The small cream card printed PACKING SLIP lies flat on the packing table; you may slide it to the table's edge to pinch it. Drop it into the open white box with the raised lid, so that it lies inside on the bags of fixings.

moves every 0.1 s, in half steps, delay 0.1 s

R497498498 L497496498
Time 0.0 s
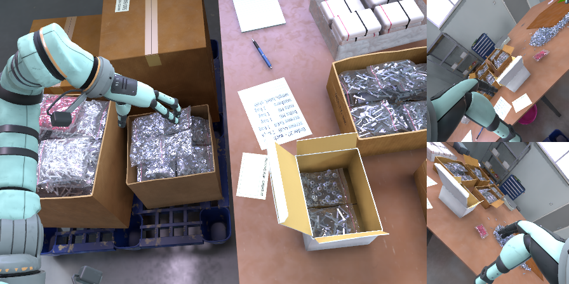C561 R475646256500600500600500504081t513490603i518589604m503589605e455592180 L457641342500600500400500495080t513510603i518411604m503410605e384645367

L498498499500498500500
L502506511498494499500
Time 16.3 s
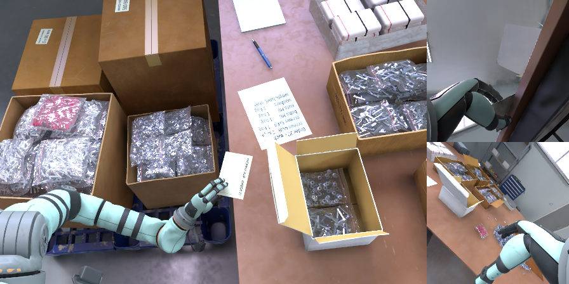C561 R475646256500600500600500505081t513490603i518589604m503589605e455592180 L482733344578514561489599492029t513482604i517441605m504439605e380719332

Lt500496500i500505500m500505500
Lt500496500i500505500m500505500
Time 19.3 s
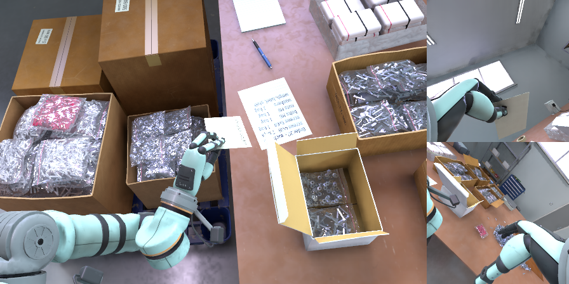C561 R476646256500600500600501504081t513490603i518589604m503589605e455591180 L487650334547544577500587451000t512467604i518460605m503458605e440716311

L499466494
hold
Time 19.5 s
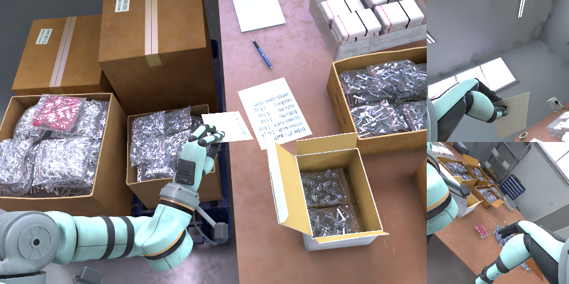C561 R475646256499600500600501504081t513490603i518589604m503589605e455591180 L488643333544546577502585448000t512467604i518460605m503458605e448711307

hold
L498498499500500500500
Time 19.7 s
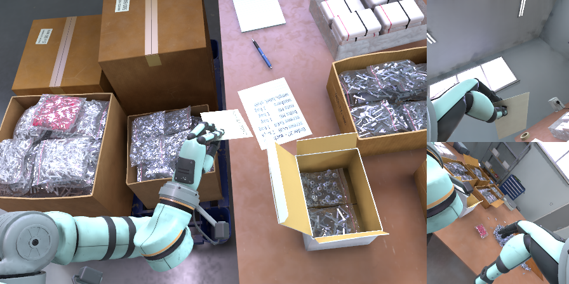C561 R475646256500600500600500504081t513490603i518589604m503589605e455591180 L488642333544546577503585448000t512467604i518460605m503458605e449710307

L499496497
L501494498500498500500
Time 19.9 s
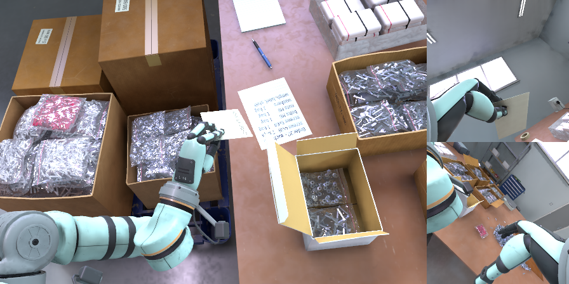C561 R475646256500600500600500504081t513490603i518589604m503589605e455591180 L488642333544546577503585448000t512467604i518460605m503458605e449710307

L510492506498494499500
L524488518496490500500
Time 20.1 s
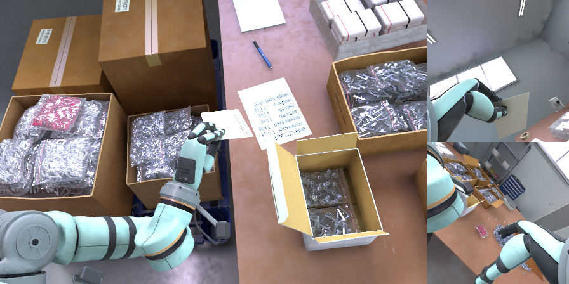C561 R475646256500600500600500504081t513490603i518589604m503589605e455591180 L488642333543546578503585448000t512467604i518460605m503458605e449709307

L539486525493486500500
L552482533490480501500e539464475
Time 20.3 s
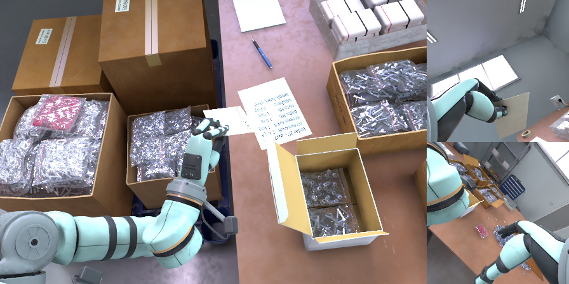C561 R475646256500600500600500504081t513490603i518589604m503589605e455591180 L491641335540547578505584446000t512467604i518460605m503458605e451708307

L565482539488478500500e546456465
L576486537485478498500e548446462
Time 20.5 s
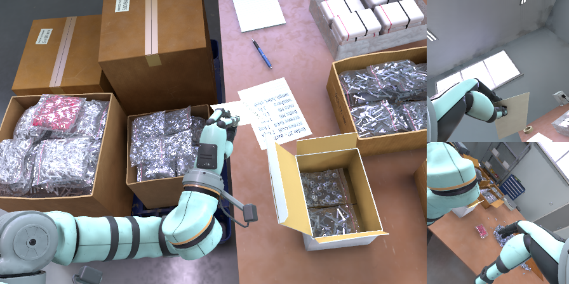C561 R475646256500600500600500504081t513490603i518589604m503589605e455592180 L496640340534551579509582444000t512467604i518460605m503458605e456704304

L584490532485480498500e547438456
L591496520485486498500t502487495m501505497e545432448
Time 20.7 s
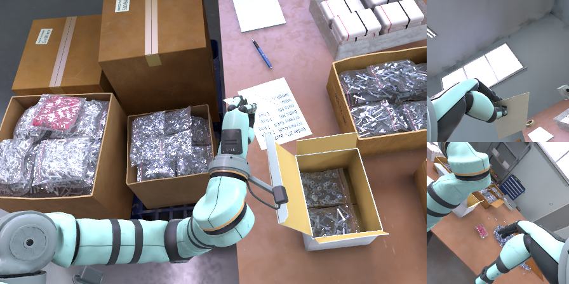C561 R475646256500600500600500504081t513490603i518589604m503589605e455592180 L505639344527555579515578440000t512467604i518460605m503458605e461698300

L597502505483492496500e543428444
L599506487483498496500e537424443
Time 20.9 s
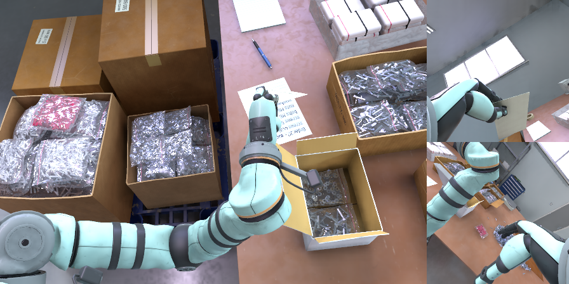C561 R475646256500600500600500504081t513490603i518589604m503589605e455591180 L515639347522560577519575436000t512467604i518460605m503458605e466690294

L597508467485506498500e528422445
L588506452487512499500e519428448
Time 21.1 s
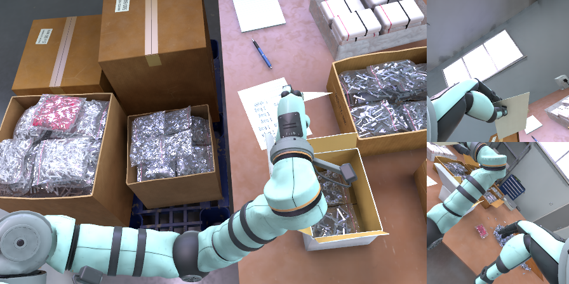C561 R475646256500600500600500505081t513490603i518589604m503589605e455592180 L526640346521565573521570432000t512467604i518460605m504458605e471681288

L576504444489514498500e514436456
L562502444490514496500e507446467
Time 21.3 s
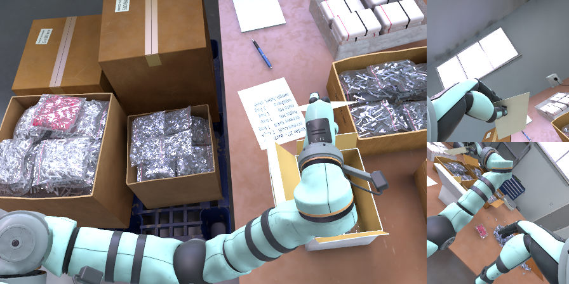C561 R476646256500600500600500504081t513490603i518589604m503589605e454591180 L537641342523569569519566428000t512467604i518460605m504458605e473673282

L541500455492512497500e503460476
L521498471496508500500e501478487
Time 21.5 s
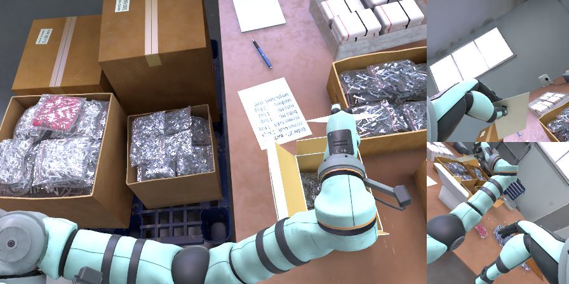C561 R475646256500600500600500504081t513490603i518589604m503589605e454591180 L544642335527571565516563424000t512467604i518460605m504458605e474667279

hold
L499496497
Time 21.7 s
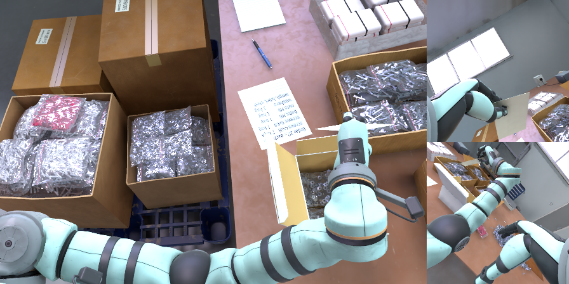C561 R475646256500600500600500504081t513490603i518589604m503589605e455591180 L547642332529572563514562423000t512467604i518460605m504458605e474665277

hold
hold
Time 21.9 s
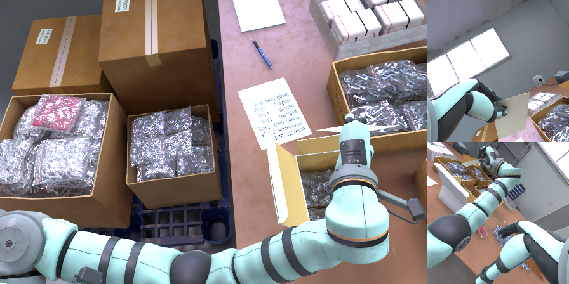C561 R475646256499600500600501505081t513490603i518589604m503589605e455591180 L547642332529572563514562423000t512467604i518460605m504458605e474665277

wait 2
L496498500
hold
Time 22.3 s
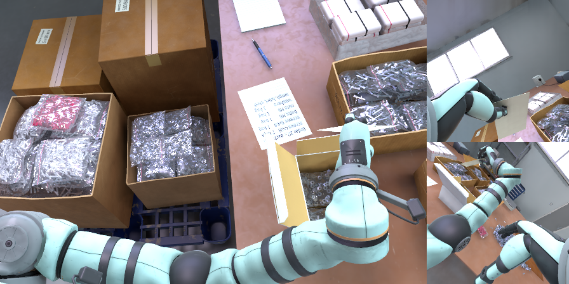C561 R475646256500600500600500504081t513490603i518589604m503589605e454591180 L547642332529572563514562423000t512467604i518460605m504458605e474665277

hold
hold
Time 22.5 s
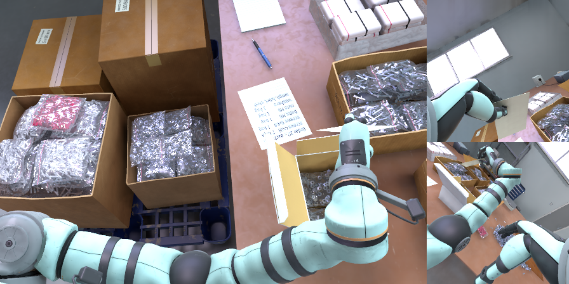C561 R475646256499600500600501505081t513490603i518589604m503589605e455591180 L547642332529572563514562423000t512467604i518460605m504458605e474665277

L496518500498502499500
L496544500494502498500
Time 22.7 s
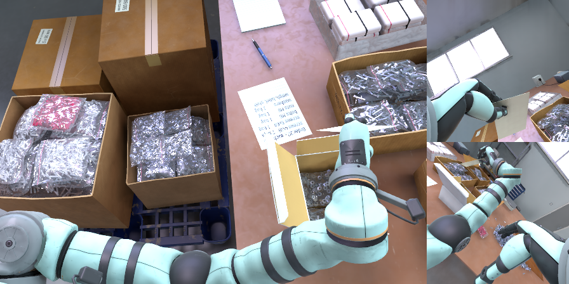C561 R475646256500600500600500505081t513490603i518589604m503589605e455591180 L547643332529572563514562423000t512467604i518460605m504458605e474665277

L497566498491500499500
L495580497491500499500t503487495
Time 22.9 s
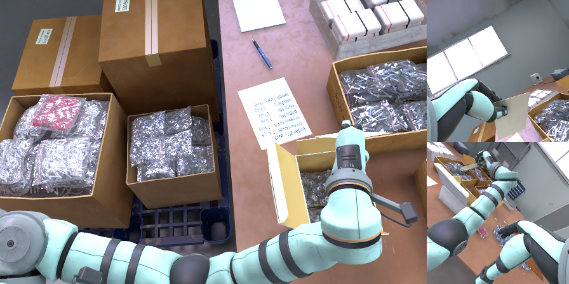C561 R475646256500600500600501505081t513490603i518589604m503589605e455591180 L547650332530574560514559421000t512467604i518460605m504458605e473669276

L495590497489500498500e485552505
L495592497489500498500e484552514
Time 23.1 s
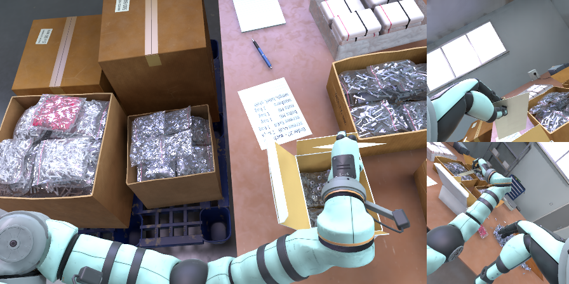C561 R475646256499600500600501505081t513490603i518589604m503589605e455591180 L547660331531576558514556419000t513467604i518460605m504459605e471674275

L495594497489502498500e483550515
L497592498489502498500e483548520
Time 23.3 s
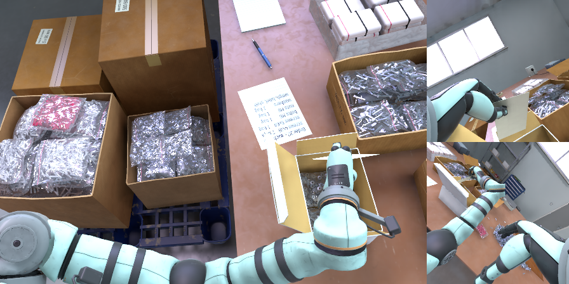C561 R475646256499600500600501504081t513490603i518589604m503589605e455591180 L547671331532578555514553416000t513467604i518460605m504459605e469680276

L496586500491500499500e485540516
L496580500493500500500
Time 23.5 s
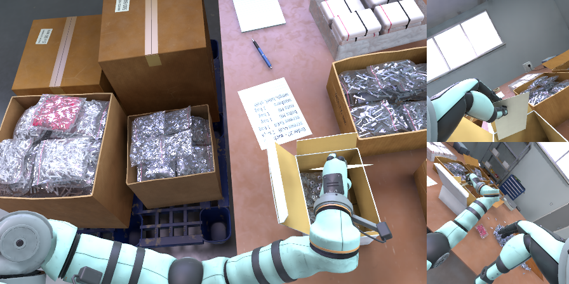C561 R475646256500600500600500505081t513490603i518589604m503589605e455591180 L547681331532579552514550414000t513467604i518459605m504459605e467686278

L496568502
L497556505497500501500
